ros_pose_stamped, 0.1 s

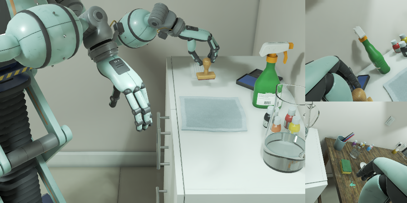R 500 89 217, 0 0 -100, 100 0 0, 96, tips 15 -12 123, 21 106 124, 4 106 125, -13 107 122. L 332 591 120, 24 23 -94, -68 -65 -33, 24, tips 15 -26 124, 21 -65 125, 4 -64 125, -12 -59 122. Camera 1137 -483 765, -60 61 -52, 71 70 0
right_pose: {position: {x: 0.4999, y: 0.0887, z: 0.2170}, orientation: {x: 0.707, y: 0.707, z: 0.000, w: 0.000}}
right_gripper: {position: 0.0960}
right_thumb: {thumb_x: 0.0149, thumb_y: -0.0120, thumb_z: 0.1231}
right_index: {index_x: 0.0211, index_y: 0.1056, index_z: 0.1242}
right_middle: {middle_x: 0.0039, middle_y: 0.1063, middle_z: 0.1253}
right_ring: {ring_x: -0.0126, ring_y: 0.1067, ring_z: 0.1216}
left_pose: {position: {x: 0.3316, y: 0.5913, z: 0.1203}, orientation: {x: -0.906, y: 0.387, z: -0.067, w: 0.155}}
left_gripper: {position: 0.0239}
left_thumb: {thumb_x: 0.0153, thumb_y: -0.0258, thumb_z: 0.1241}
left_index: {index_x: 0.0206, index_y: -0.0650, index_z: 0.1255}
left_middle: {middle_x: 0.0038, middle_y: -0.0643, middle_z: 0.1252}
left_ring: {ring_x: -0.0123, ring_y: -0.0589, ring_z: 0.1216}

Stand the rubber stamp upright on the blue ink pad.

right_pose: {position: {x: 0.4995, y: 0.0888, z: 0.2171}, orientation: {x: 0.707, y: 0.707, z: 0.000, w: 0.000}}
left_pose: {position: {x: 0.3453, y: 0.6138, z: 0.1237}, orientation: {x: -0.873, y: 0.457, z: -0.078, w: 0.150}}
left_gripper: {position: 0.0090}
left_thumb: {thumb_x: 0.0163, thumb_y: -0.0408, thumb_z: 0.1201}
left_index: {index_x: 0.0206, index_y: -0.0550, index_z: 0.1225}
left_middle: {middle_x: 0.0041, middle_y: -0.0598, middle_z: 0.1235}
left_ring: {ring_x: -0.0123, ring_y: -0.0597, ring_z: 0.1216}
